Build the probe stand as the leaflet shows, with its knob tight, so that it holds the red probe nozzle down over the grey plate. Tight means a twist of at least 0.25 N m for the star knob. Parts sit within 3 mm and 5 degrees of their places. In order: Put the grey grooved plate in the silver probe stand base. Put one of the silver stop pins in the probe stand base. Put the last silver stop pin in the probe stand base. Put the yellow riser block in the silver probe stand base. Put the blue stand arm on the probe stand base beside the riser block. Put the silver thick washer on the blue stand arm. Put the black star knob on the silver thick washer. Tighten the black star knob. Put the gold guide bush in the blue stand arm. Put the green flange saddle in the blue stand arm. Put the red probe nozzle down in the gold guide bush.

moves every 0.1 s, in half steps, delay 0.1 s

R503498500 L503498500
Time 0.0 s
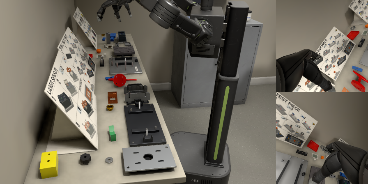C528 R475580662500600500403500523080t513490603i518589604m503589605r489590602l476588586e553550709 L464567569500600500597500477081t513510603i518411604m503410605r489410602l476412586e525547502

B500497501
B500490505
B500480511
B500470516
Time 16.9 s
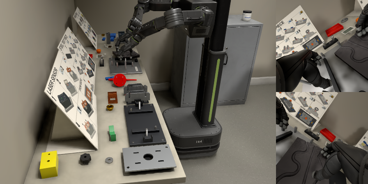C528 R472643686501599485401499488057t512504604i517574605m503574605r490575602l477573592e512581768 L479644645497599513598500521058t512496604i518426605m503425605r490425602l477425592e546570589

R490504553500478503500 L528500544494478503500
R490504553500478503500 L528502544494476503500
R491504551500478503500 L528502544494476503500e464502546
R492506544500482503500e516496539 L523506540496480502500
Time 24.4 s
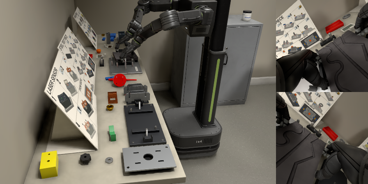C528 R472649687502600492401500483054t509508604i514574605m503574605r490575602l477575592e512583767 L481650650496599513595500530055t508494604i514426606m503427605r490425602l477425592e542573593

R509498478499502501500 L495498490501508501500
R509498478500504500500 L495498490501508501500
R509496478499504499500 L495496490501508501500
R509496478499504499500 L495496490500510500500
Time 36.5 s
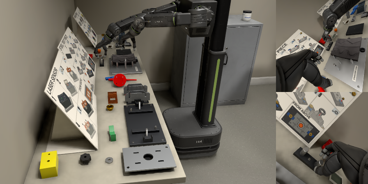C528 R436649663500600500401500487033t513517604i518563605m503562605r490563602l477565592e519592712 L485617612504600508589500455057t513496604i518426606m503426605r490425602l477425592e573566572

hold
hold
hold
hold
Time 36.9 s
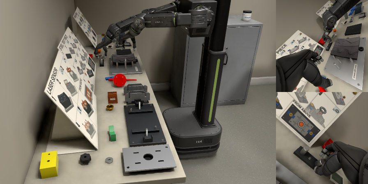C528 R436650664500600500401500487033t513517604i518563605m503562605r490563602l477565592e519592713 L485617611504600508588500453057t513496604i518426606m503426605r490425602l477425592e574566572

Rt500503500i500497500m500498500r500497500l500498500
R504496504i500499500m500500501r500495500l500494500
Rt500510498i500495499m500498500r500495500
Rt500504500i500496500m500496500l500497500
Rt500503500i500496500m500495500r500495500l500495500
Rt500501501i500497501m500495500r500495500l500495500
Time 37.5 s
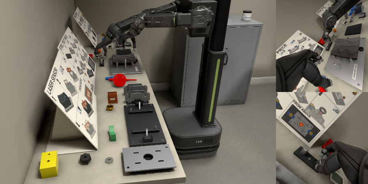C528 R436649664500600500401500487023t513524604i518558605m503560605r490558602l477559592e519592713 L485617611504600508589500453057t513496604i518426606m503426605r490425602l477425592e574566572

Rt500503500i500496500m500495500r500495500l500495500
Rt500503500i500495500m500495500r500495500l501494500
Rt500504500i500494500m500495500r500495500l501494500
Ri500495500m500495500r500495500l500494500
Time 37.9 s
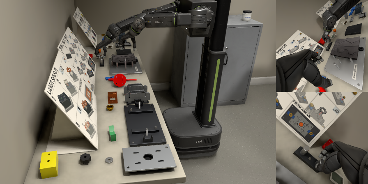C528 R436649664500600500401500487017t513525604i518555605m503555605r490553602l476555592e519592713 L485617611504600508589500453057t513496604i518426606m503426605r490425602l477425592e574566572

Rt500504500i500495500m500495500r500495500l500494500
Rt500499500i500494500m500499500r500495500l500494500
Ri500494500r500495500
Rt500505499i500498499m500497499l500498500
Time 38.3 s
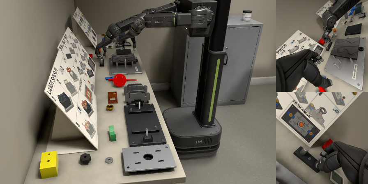C528 R436649664500600500401500487010t513527605i518549606m503551606r490546602l477546592e519592713 L485617611504600508589500453057t513496604i518426606m503426605r490425602l477425592e574566572

Rt501515495i499496497m500495498
hold
Rt501515495i500495498m501495498
Ri500494498m501493497
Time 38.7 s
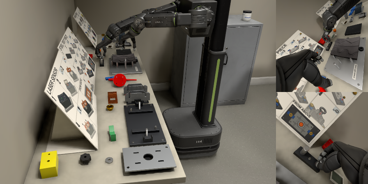C528 R436649664500600500401500487006t513529604i517547605m503551606r490543602l477544592e519592713 L485617611504600508589500453057t513496604i518426606m503426605r490425602l477425592e574566572

Rt499511497m501492497
Rm501490496
hold
Rt499508497i500498499m501492497
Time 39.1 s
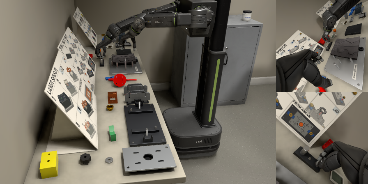C528 R436649664500600500401500487003t514532604i518544604m503552606r490543602l477544592e519592713 L485617611504600508589500453057t513496604i518426606m503426605r490425602l477425592e574566572

Rt500503499i500499500m500498499
Rt500500499i500501500m500501500r500501500
Rt500499500i500502500m500502500r500502500l500502500
Rt500498500i500503500m500502500r500503500l500503500
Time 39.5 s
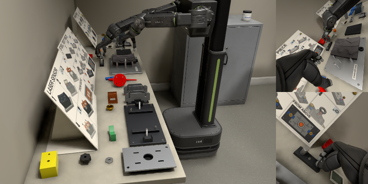C528 R436649664500600500401500487004t515531604i518544604m503552606r490543602l477544592e519592713 L485617611504600508589500453057t513496604i518426606m503426605r490425602l477425592e574566572

Rt500498500i500503500m500502500r500503500l500504500
Rt499494500i500508500m500505499r500507500l500506500
Rt499491500i500511501m500506499r500512500l501510500
Ri500510501m500504499r500510500l500510500
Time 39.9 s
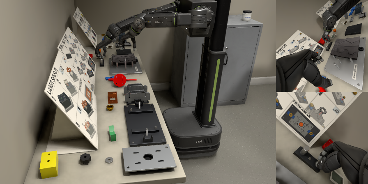C528 R436649664500600500401500487009t515529604i518547604m503555606r490546602l477547592e519592713 L485617611504600508589500453057t513496604i518426606m503426605r490425602l477425592e574566572

Rt499495501r500509500
Rl500506500
Ri500501500
hold
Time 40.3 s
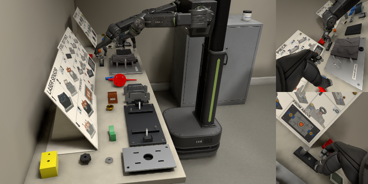C528 R436649664500600500401500487025t513520604i518558605m503559605r490558602l477558592e519592713 L485617611504600508589500453057t513496604i518426606m503426605r490425602l477425592e574566572

R505498507i500501500
hold
R505498510
R505496510
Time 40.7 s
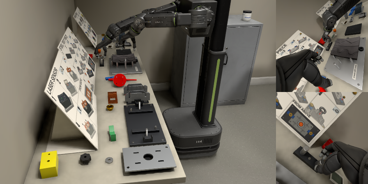C528 R436649664500600500401500487026t513520605i518559605m503559605r490559602l477561592e519592713 L485617611504600508589500453057t513496604i518426606m503426605r490425602l477425592e574566572

hold
hold
hold
hold
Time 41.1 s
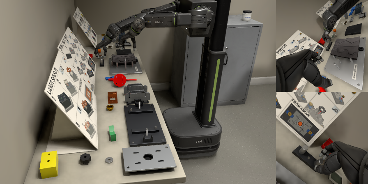C528 R436649665500600500401500487026t513520605i518559605m503559605r490559602l477561592e518592715 L485617611504600508589500453057t513496604i518426606m503426605r490425602l477425592e574566572

hold
Rt499504500i500498500m500497500r500497500l500498500
Rt499506500i500496500m500495500r500495500l500496500
Rm500495500r500495500
Rt500506500i500496500m500495500r500495500l500495499
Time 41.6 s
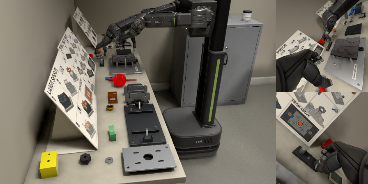C528 R436649665500600500401500487019t512524605i518556605m503556605r490556602l477558592e518592715 L485617611504600508589500453057t513496604i518426606m503426605r490425602l477425592e574566572

Rt500506500i500496500m500495500r500495500l500494499
Rt500506500i500496500m500495500r500495500
Ri500496500m500495500r500495500l500495500
Rt500503499i499500500m500499500r500496500l500496500
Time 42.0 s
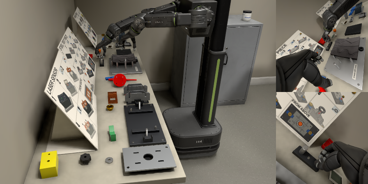C528 R436649665500600500401500487011t512528605i518553605m503551606r490550602l477552591e518592715 L485617611504600508589500453057t513496604i518426606m503426605r490425602l477425592e574566572

Rt501510496i499497499m500499499
Rt502517494i499494498m500497498
Rt502520492i500491497m501495497
Rt502517493i500490496m501494497
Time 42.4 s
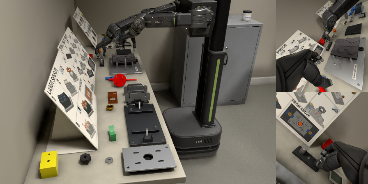C528 R436649665500600500401500487009t513530604i517553605m503551606r490547602l477549591e518592715 L485617611504600508589500453057t513496604i518426606m503426605r490425602l477425592e574566572

Ri500489496r500499500l500499500
R504498504t501516494
R504498504500500500500
hold
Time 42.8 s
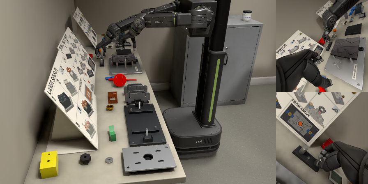C528 R436649665500600500401500487008t513531604i518553605m504551605r490546602l477548591e518592715 L485617611504600508589500453057t513496604i518426606m503426605r490425602l477425592e574566572

hold
hold
R504494504
R504492504
R504486504
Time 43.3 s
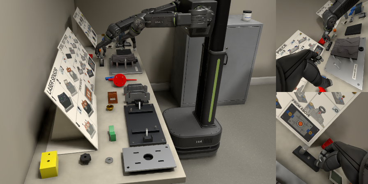C528 R436649664500600500401500487008t513531604i518553605m504551605r490546602l477548591e518592714 L485617611504600508589500453057t513496604i518426606m503426605r490425602l477425592e574566572

R504482504
R504478504
R506476505
R507468507
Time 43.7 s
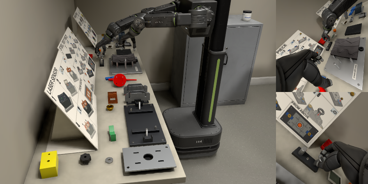C528 R436648664500600500401500487008t513531604i518553605m504551605r490546602l477548591e517591716 L485617611504600508589500453057t513496604i518426606m503426605r490425602l477425592e574566572

R509458511
R512450514
R518448516e481480548
R538460521
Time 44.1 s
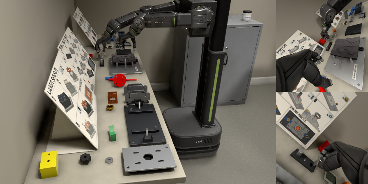C528 R437641665500600500401500487008t513531604i518553605m504551605r490546602l477548591e515587721 L485617611504600508589500453057t513496604i518426606m503426605r490425602l477425592e574566572

R561474528
R578488536
R585494537e485490591
R587496538
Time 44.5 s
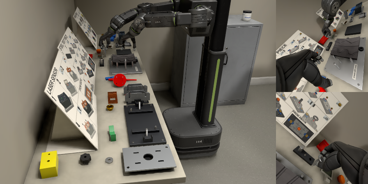C528 R443636668499600500401499488008t513531604i518553605m504551605r490546602l477548591e511585736 L485617611504600508588500453057t513496604i518426606m503426605r490425602l477425592e574565572

R587496536
R587494536e499474561
R584496533e500458551 Le496498502
R575504528e500450535
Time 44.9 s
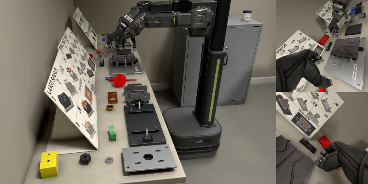C528 R458635674499600500401499488008t513531604i518553605m504551605r490546602l477548591e510583749 L485617611504600508589500453057t513496604i518426606m503426605r490425602l477425592e574566572

R563514522e501460520 Le497508503
R547522513e500468506
R536528508 Le497506500
R527526503
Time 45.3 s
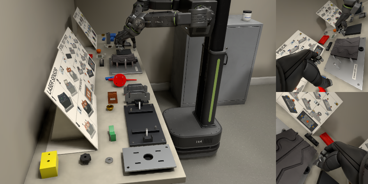C528 R469637678499600500401499487008t513531604i518553605m504551605r490546602l477548591e510576754 L485617611504600508588500453057t513496604i518426606m503426605r490425602l477425592e574566572

R523524502
hold
R509504502
hold
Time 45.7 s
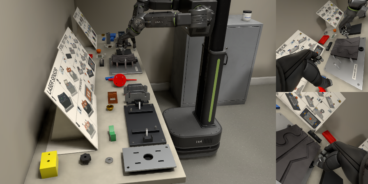C528 R473641678500600500401500487008t513531604i518553605m504551605r490546602l477548591e510576754 L485617611504600508589500453057t513496604i518426606m503426605r490425602l477425592e574566572

hold
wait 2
R501498501499500501500
R503500503497500506500
R504500501496500507500
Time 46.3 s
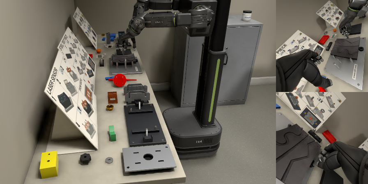C528 R473641678500600500401500487008t513531604i518553605m504551605r490546602l477548591e510576754 L485617611504600508589500453057t513496604i518426606m503426605r490425602l477425592e574566572

R504500501496500507500
R504500501496500507500t501515494i499489496m500493497
R504500501497500506500
R503500500497500506500
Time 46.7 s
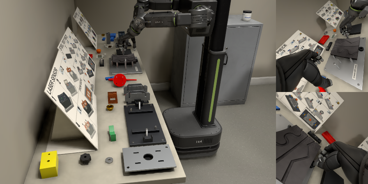C528 R473642678496600498401495487008t513531604i518553605m504551605r490546602l477548591e510577755 L485617611504600508589500453057t513496604i518426606m503426605r490425602l477425592e574566572

R503500500
hold
hold
hold
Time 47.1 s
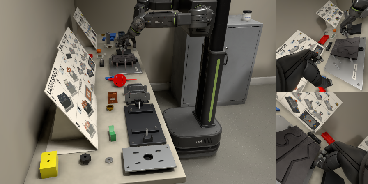C528 R473642678493600497401493488008t513531604i518553605m503551605r490546602l477548591e510577755 L485617611504600508589500453057t513496604i518426606m503426605r490425602l477425592e574566572

R503500503e500494497
R502502504
R502504504
R500506503
R501506501
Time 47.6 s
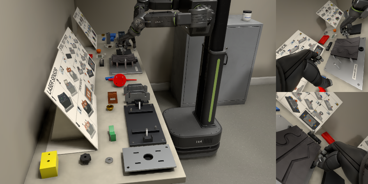C528 R473642678493600497401493488008t513531604i518553605m503551605r490546602l477548591e510577755 L485617611504600508589500453057t513496604i518426606m503426605r490425602l477425592e574566572

R501506501
R503506503
R503506503
R503506503
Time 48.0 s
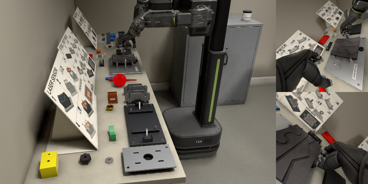C528 R473644678493600497401493488008t513531604i518553605m503551605r490546602l477548591e510578755 L485617611504600508589500453057t513496604i518426606m503426605r490425602l477425592e574566572

R503506503
R503506503
R501506501
R501506501
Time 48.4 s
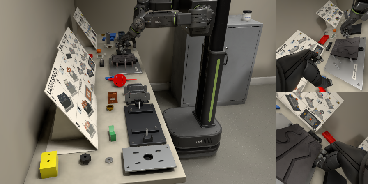C528 R473645678493600497401493488008t513531604i518553605m503551605r490546602l477548591e510578755 L485617611504600508589500453057t513496604i518426606m503426605r490425602l477425592e574566572

R503506503
R503508503
R503508503
hold
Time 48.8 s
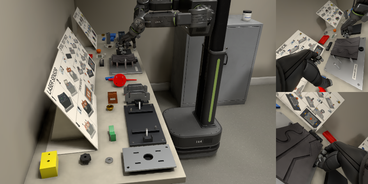C528 R473646678493600497401493488008t513531604i518553605m503551605r490546602l477548591e510579755 L485617611504600508589500453057t513496604i518426606m503426605r490425602l477425592e574566572

R503498503
hold
Rt500514495i499488496
hold
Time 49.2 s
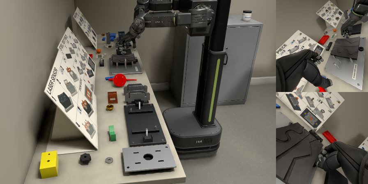C528 R474646678493600497401493488007t513531604i518553605m503550605r490546602l477548591e510579755 L485617611504600508589500453057t513496604i518426606m503426605r490425602l477425592e574566572

hold
hold
Rt500510497i499493498m500496499
Rt500503500i500498500m500499500
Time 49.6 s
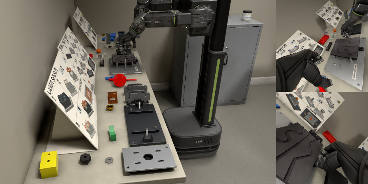C528 R474646678493600497401493488008t512531604i518552605m503550605r490546602l477548591e510579755 L485617611504600508589500453057t513496604i518426606m503426605r490425602l477425592e574566572

Rt500499500i500501500m500501500r500501500l500501500
Rt500499500i500502500m500502500r500502500l500502500
Rt500498499m500502499r500503500l500503500
Rt500498500i500502500m500503500r500503500l500503500
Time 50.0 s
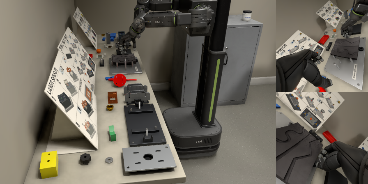C528 R474646678493600497401493488011t512529605i518554605m503552605r490547602l477549591e510579755 L485617611504600508589500453057t513496604i518426606m503426605r490425602l477425592e574566572

Rt500491500i500507500m500507500r500508500l499509500
Rt500490500i500509500m500507500r500508500l500509501
Rr500509500l500509500
Ri500502500r500507500l501506500
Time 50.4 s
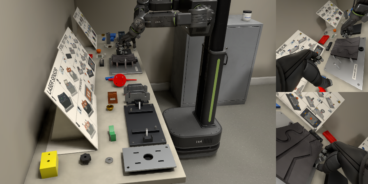C528 R474646678493600497401493488020t512525605i518559605m503556605r490552602l476554591e510579755 L485617611504600508589500453057t513496604i518426606m503426605r490425602l477425592e574566572

Ri500498500
Ri500496500
hold
hold
